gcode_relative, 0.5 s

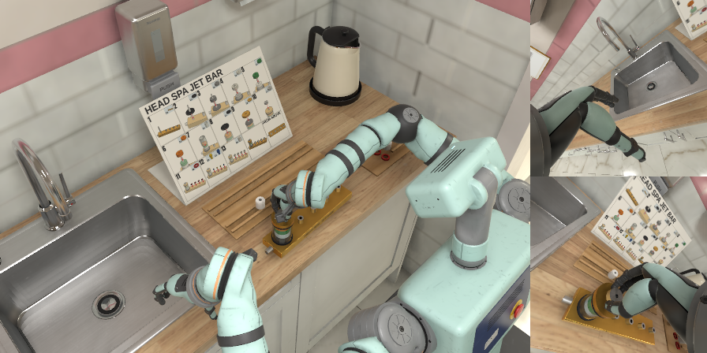R 475 121 124, -1 1 -100, 96 -26 -1, 19, tips 14 24 104, 20 56 105, 5 57 105. L 356 479 272, 0 1 -100, -91 -42 -1, 81, tips 13 10 103, 18 -89 104, 3 -90 105. Base. Camera -89 690 1118, 50 -46 -73, -68 -73 -1

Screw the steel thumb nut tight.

T1 G91 G1 X-0.4 Y-1.3 Z0.7 A0.1 B-0.3 C10.5 S23.5
T1 M100 (thumb) -0.3 -13.6 3.4
T1 M100 (index) 1.2 9.0 2.0
T1 M100 (middle) 0.2 11.5 3.0
T2 G91 G1 X0.1 Y-0.2 Z0.0
